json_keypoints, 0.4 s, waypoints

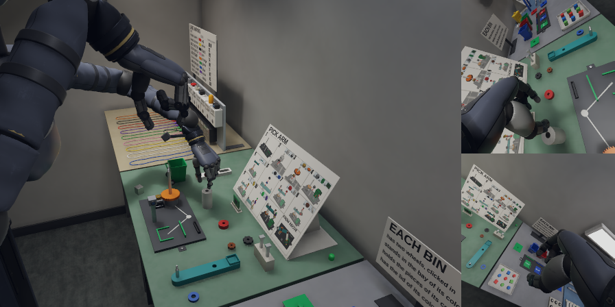R 421 -301 557, 0 0 -100, 98 19 0, 23, tips 14 21 124, 15 74 125, 6 43 74, -10 40 66, -21 39 59. L 533 149 136, 1 -1 -100, -50 87 -1, 22, tips 15 -21 124, 15 -73 125, 6 -43 74, -10 -40 66, -21 -39 60. Base. Camera 426 -872 788, 17 87 -47, 98 -18 1
{"right": {"points": [420.5, -301.0, 676.7, 399.6, -304.8, 556.7, 441.5, -296.6, 556.7], "thumb": [14.5, 20.7, 124.1], "index": [14.8, 73.6, 125.1], "middle": [6.4, 43.3, 74.0], "ring": [-9.8, 39.9, 65.7], "little": [-21.1, 38.7, 59.3]}, "left": {"points": [532.2, 149.9, 255.8, 522.7, 167.3, 135.6, 543.9, 130.6, 136.1], "thumb": [15.0, -20.8, 124.3], "index": [15.3, -72.9, 125.3], "middle": [5.9, -43.3, 73.7], "ring": [-9.7, -40.0, 65.8], "little": [-21.2, -39.2, 59.7]}, "base": [0.0, 0.0, 0.000]}

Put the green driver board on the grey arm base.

{"right": {"points": [420.4, -300.8, 676.7, 399.3, -304.7, 556.7, 441.6, -296.4, 556.8], "thumb": [14.6, 20.6, 124.2], "index": [14.8, 73.3, 125.1], "middle": [6.3, 43.7, 73.4], "ring": [-9.9, 40.0, 65.7], "little": [-20.8, 38.6, 59.2]}, "left": {"points": [574.0, 155.2, 250.1, 557.5, 167.0, 130.0, 592.3, 143.3, 130.3], "thumb": [14.9, -20.9, 124.3], "index": [15.2, -72.7, 125.1], "middle": [5.8, -43.5, 74.1], "ring": [-9.8, -39.9, 65.8], "little": [-21.0, -39.2, 59.8]}}
